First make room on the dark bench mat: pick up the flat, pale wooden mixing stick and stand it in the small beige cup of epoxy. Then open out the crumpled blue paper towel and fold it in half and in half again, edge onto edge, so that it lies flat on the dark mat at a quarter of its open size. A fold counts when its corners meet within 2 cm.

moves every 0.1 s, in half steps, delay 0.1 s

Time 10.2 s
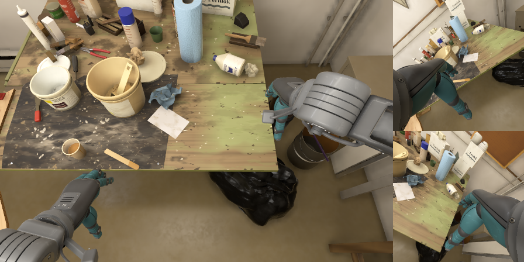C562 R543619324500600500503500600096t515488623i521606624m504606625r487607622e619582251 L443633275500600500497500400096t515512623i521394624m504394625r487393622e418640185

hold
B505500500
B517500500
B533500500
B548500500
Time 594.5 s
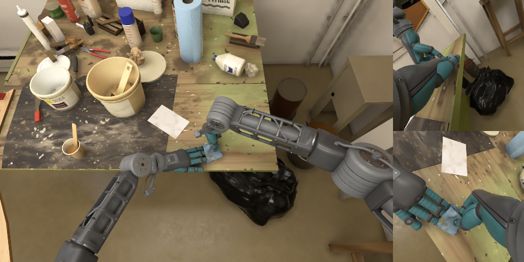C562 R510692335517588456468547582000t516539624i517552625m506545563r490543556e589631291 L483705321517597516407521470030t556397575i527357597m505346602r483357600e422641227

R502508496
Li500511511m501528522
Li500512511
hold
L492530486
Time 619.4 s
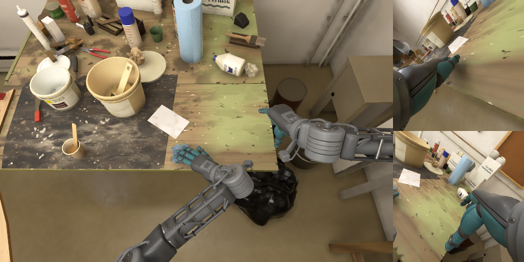C562 R552662337493598520469479593072t515487623i515606624m506543574r490540566e653617289 L497704316483598504573515433030t556396575i527356596m504346602r482355597e454670240

hold
Lr500500499
Li500501501r500501500
Lr500501500
Lr500500501
hold
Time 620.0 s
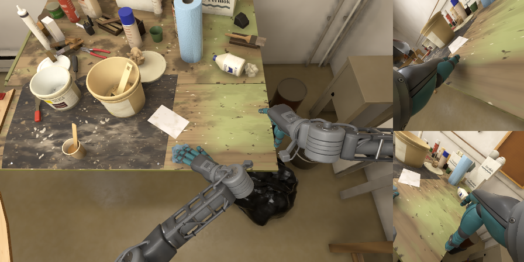C562 R552662337493598520469479593072t515487623i515606624m506543574r490540566e653617289 L497703316483598504573515433030t556396575i527356596m504347602r482356597e454670240

Lm500513513
Li500501502r500500499
Lr500499498
hold
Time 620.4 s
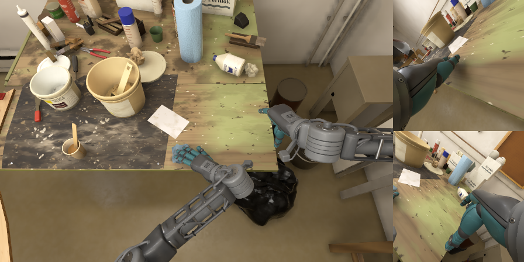C562 R552662337493598520469479593072t515487623i515606624m506543574r490540566e653617289 L497703316483598504573515433030t556396575i527356596m504347602r482355598e454670240

Li501500500m500513512r500499498
Li500499499
Li500499498r500498496
hold
Lr500497495
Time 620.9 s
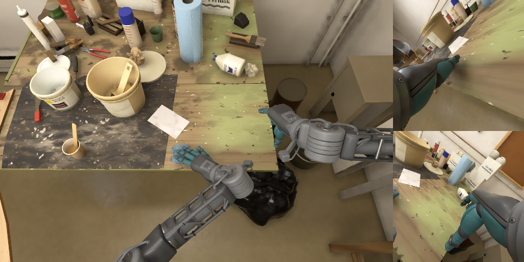C562 R552662337493598520469479593072t515487623i515606624m506543574r490540566e653617289 L497703316483598504573516433029t556396575i527356597m505347602r482357600e454670240

Li500500498m499512511r500497494
Li500500498
Li501499497r500498497
Li501498496r500499498
Li501497494
Li501496493
Li501496491r500497496
Li501495490
Li500500499r499497495
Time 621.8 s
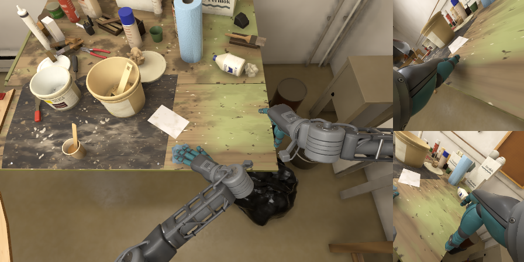C562 R552662337493598520469479593072t515487623i515606624m506543574r490540566e653617289 L497703316483598504573515433031t556396575i527354594m504347602r483357600e454670240

Li499504507r499497495
Li499506509m500512512r499497494
Li499503505r500498498
Li500501501
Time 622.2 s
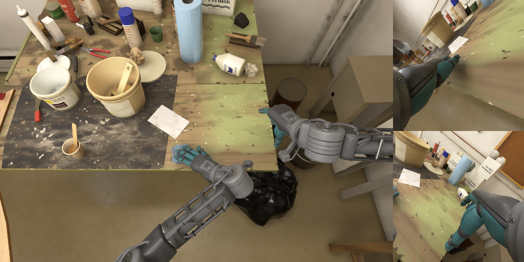C562 R552662337493598520469479593072t515487623i515606624m506543574r490540566e653617289 L497704316483598504573515433030t556396575i527356596m504347602r482356598e454670240

Lr500499498
Li500501501r500499498
Lr500500499
Lr500501501
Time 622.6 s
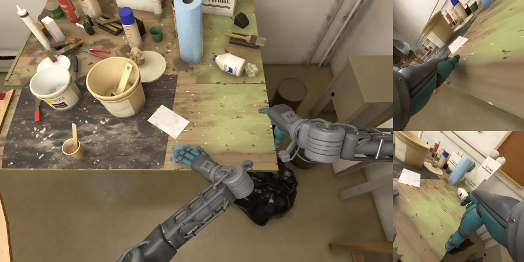C562 R552662337493598520469479593072t515487623i515606624m506543574r490540566e653617289 L497704316483598504573515433030t556396575i527356596m504346602r482354597e454670240

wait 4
L498506497i500501502
L496498498
L493488501
L491480502i500501500
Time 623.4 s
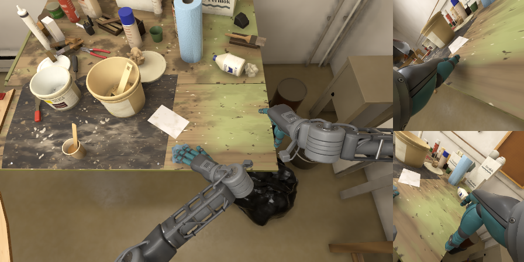C562 R552662337493598520469479593072t515487623i515606624m506543574r490540566e653617289 L497702316483599504573515433028t556396575i527357598m505349605r482355597e453670240

L492472503i500500499m499508507
L496466501i500500499m499503503
L495458496499504498500i500501500m499499499
L493454491500510500500i500497496m500493494
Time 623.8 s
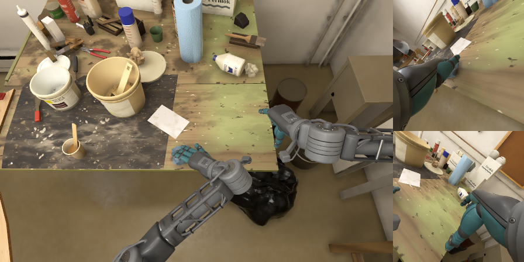C562 R552662337493598520469479593072t515487623i515606624m506543574r490540566e653617289 L496698317485599502573513433023t556396575i526359601m504357612r482355597e453669241

L488448484500518500500m501492492e465476494
L484448479499524498500m501492492
L476456478500530500500
L473472478498534501500
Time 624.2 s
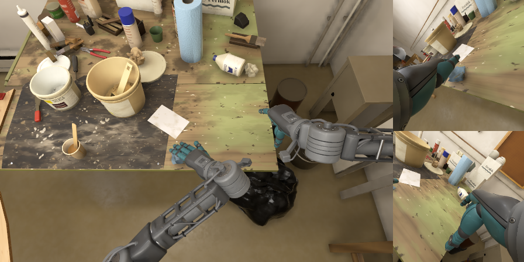C562 R552662337493598520469479593072t515487623i515606624m506543574r490540566e653616289 L494688314485599504565512425027t556396575i526360601m504349605r482355597e447665240

L470484481498536501500i500501500
L466492483500538500500i501497496
L463496485500538500500
L463496485500538500500
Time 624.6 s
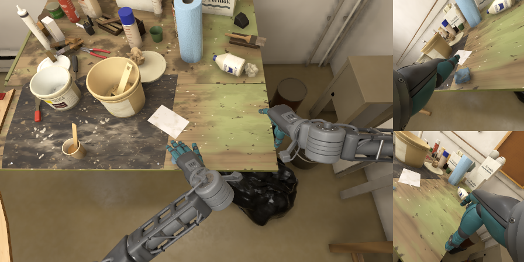C562 R552662337493598520469479593072t515487623i515606624m506543574r490540566e653616289 L488684310486599507545512412027t556396575i526361603m505347602r482355597e434658231

L465494484499536498500
L465496484499538498500
L465496484500538500500i500501500
L463496485500538500500i500497496
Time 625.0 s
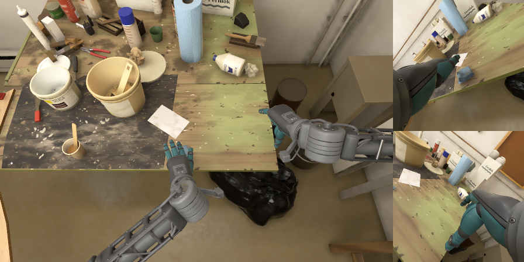C562 R552662337493598520469479593072t515487623i515606624m506543574r490540566e653616289 L481683307488599510520512403028t556396575i527359600m505347602r482355597e422647219

L466494486502538499500
L466494486502538499500
L465496484499538498500
L463496485499536498500
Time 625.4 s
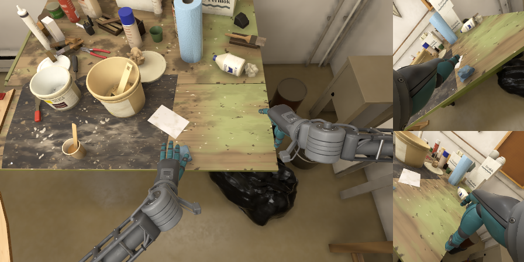C562 R552662337493598520469479593072t515487623i515606624m506543574r490540566e653616289 L474682305491599513494512401028t556396575i526359601m505347602r482355597e414629208

L465494487500536500500i500501500
L466496489500538500500i500497496
L468498497499538498500
L466500509499538498500
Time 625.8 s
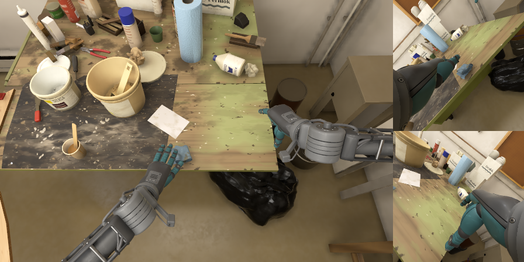C562 R552662337493598520469479593072t515487623i515606624m506543574r490540566e653616289 L467681302495599514465512407028t556396575i526360602m505347602r482355597e411609200

L468500520500538500500i501497496
L468502525500538500500
L470502526500538500500i500501500
L470502526500538500500i500497496
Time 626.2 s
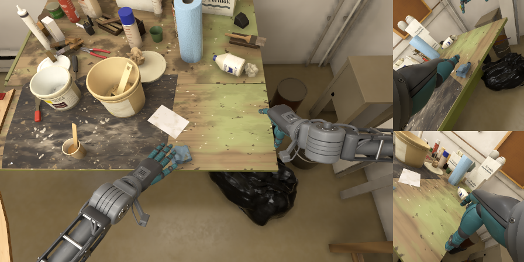C562 R552662337493598520469479593072t515487623i515606624m506543574r490540566e653616289 L461681305499599515445512417028t556396575i526359601m505347602r482355597e411610201

L471502525500538500500
L471502525500538500500
L471502525500538500500
L470502526500538500500
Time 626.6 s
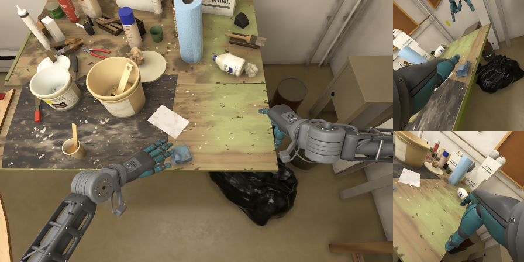C562 R552662337493598520469479593072t515487623i515606624m506543574r490540566e653616289 L455681310503599515426512434028t556396575i526359601m505347602r482355597e412619205

L470502526500538500500i500501500
L470502526498538501500i501497496
L471504525498538501500
L471502525498536501500
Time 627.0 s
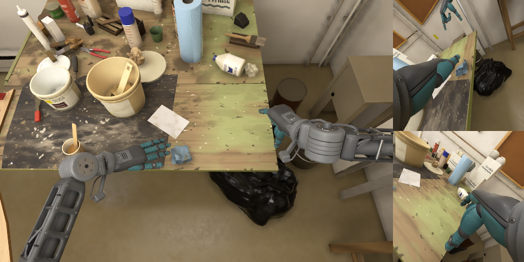C562 R552662337493598520469479593072t515487623i515606624m506543574r490540566e653616289 L449681315507599514411513456027t556396575i526361603m505347602r482355597e415631213

L476502521498530501500
L482502516498522501500i500497496
L491502507500512500500i500501500
Li500497496
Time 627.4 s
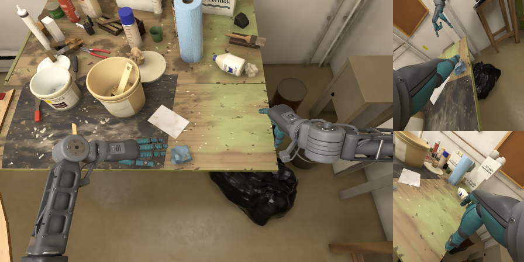C562 R552662337493598520469479593072t515487623i515606624m506543574r490540566e653616289 L445682320510599511404512476028t556396575i527359600m505347602r482355597e419637224

hold
hold
hold
hold
Li500501500
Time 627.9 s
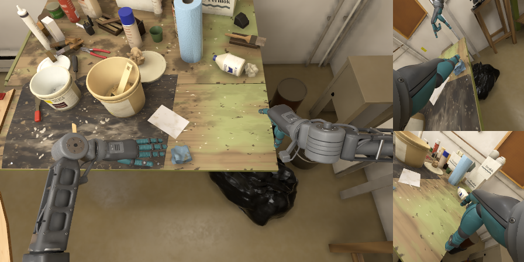C562 R552662337493598520469479593072t515487623i515606624m506543574r490540566e653616289 L444682320510599511403513478028t556396575i526359600m505347602r482355597e420637225

Li500497496
hold
hold
hold
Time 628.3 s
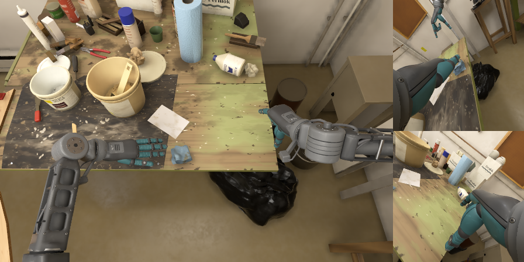C562 R552662337493598520469479593072t515487623i515606624m506543574r490540566e653616289 L444682320510599511403513478028t556396575i526359600m505347602r482355597e420637225

Li500501500
Li501498497
Li501497496
hold
hold
hold
Li500497496
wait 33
L526506500500494500500e495494491
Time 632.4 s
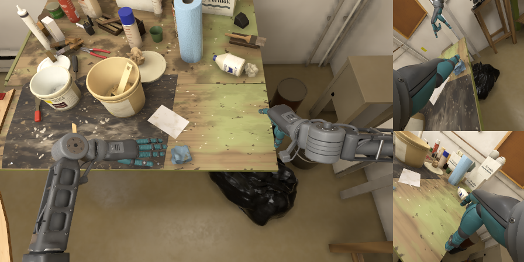C562 R552662337493598520469479593072t515487623i515606624m506543574r490540566e653616289 L444682320510599511403513478028t556396575i526360601m505347602r482355597e420637225

L553516499500488500500
L578526495500482500500
L583532496500480500500
L564538498501486502500
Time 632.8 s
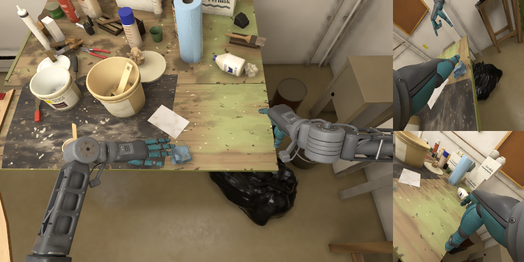C562 R552662337493598520469479593072t515487623i515606624m506543574r490540566e653616289 L453685320509599512405512471028t556396575i526360601m505347602r482355597e419637222

L540542502
L521542504502498499500
L512542503
L506540501
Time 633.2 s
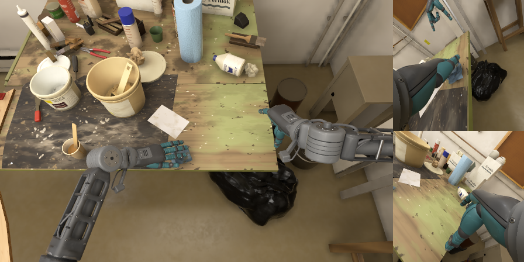C562 R552662337493598520469479593072t515487623i515606624m506543574r490540566e653616289 L463693320508599513407512465028t556396575i526360601m505347602r482355597e420642221

L500538500
L494536499
L492538496
L485538494
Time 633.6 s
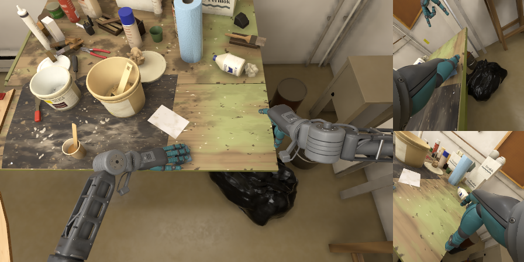C562 R552662337493598520469479593072t515487623i515606624m506543574r490540566e653616289 L463701320509599513407513465028t556396575i526359600m505347602r482355597e422644221

L483540491i500501500
L484540489i501501500
L487538490i501502501m500504505
Li501503503m500506507
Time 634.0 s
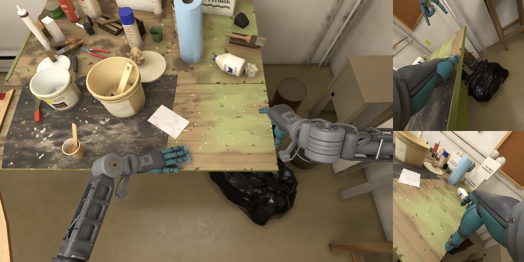C562 R552662337493598520469479593072t515487623i515606624m506543574r490540566e653616289 L461705320512598515408517465033t556396575i526353593m505342596r482353595e422646220

L493524491i501505505r500504505
L498512491493498511500i501507506m500510511r500505506
L505502491491492512500m500512513r501506507
L511502484493482513500i502507506m500512514r501506507e483474485
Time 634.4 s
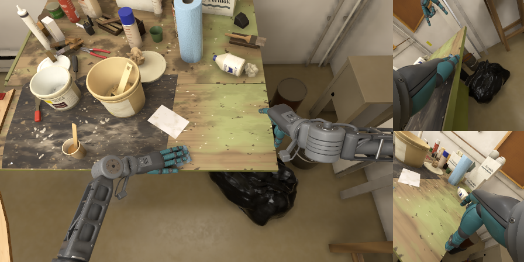C562 R552662337493598520469479593072t515487623i515606624m506543574r490540566e653617289 L461706320513598515408518465035t556396575i526352591m504341595r482352594e422646220

L514506479493470511500m499512513r501505506
L516512475496464508500i501506506m498512513r500504505
L520514477495460506500i500505506m498512513
L520514477493460508500i500504505m497512513
